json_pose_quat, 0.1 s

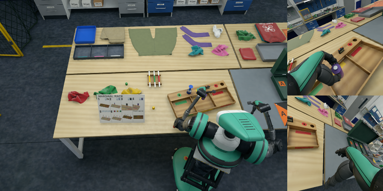R 451 -167 256, 0 0 -100, 100 0 0, 96, tips 15 -12 123, 21 106 124, 4 106 125, -13 107 122, -28 104 102. L 466 233 179, 12 -32 -94, -93 -37 0, 29, tips 16 -24 124, 24 -68 125, 6 -68 125, -10 -43 56, -22 -42 50. Base. Camera -668 308 1725, 48 23 -84, 44 -90 0
{"right": {"position": [0.451, -0.167, 0.256], "rotation": [0.000, -0.707, -0.707, 0.000], "gripper": 0.096, "thumb": [0.015, -0.012, 0.123], "index": [0.021, 0.106, 0.124], "middle": [0.004, 0.106, 0.125], "ring": [-0.013, 0.107, 0.122], "little": [-0.028, 0.104, 0.102]}, "left": {"position": [0.466, 0.233, 0.179], "rotation": [0.098, 0.814, -0.554, 0.142], "gripper": 0.029, "thumb": [0.016, -0.024, 0.124], "index": [0.024, -0.068, 0.125], "middle": [0.006, -0.068, 0.125], "ring": [-0.010, -0.043, 0.056], "little": [-0.022, -0.042, 0.050]}, "base": [0.000, 0.000, 0.000]}

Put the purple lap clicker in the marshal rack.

{"right": {"position": [0.451, -0.168, 0.256]}, "left": {"position": [0.465, 0.233, 0.180], "rotation": [0.099, 0.814, -0.554, 0.145], "gripper": 0.014, "thumb": [0.017, -0.041, 0.120], "index": [0.023, -0.059, 0.123], "middle": [0.006, -0.059, 0.122], "ring": [-0.010, -0.042, 0.056], "little": [-0.021, -0.041, 0.051]}, "base": [0.004, -0.004, -0.080]}
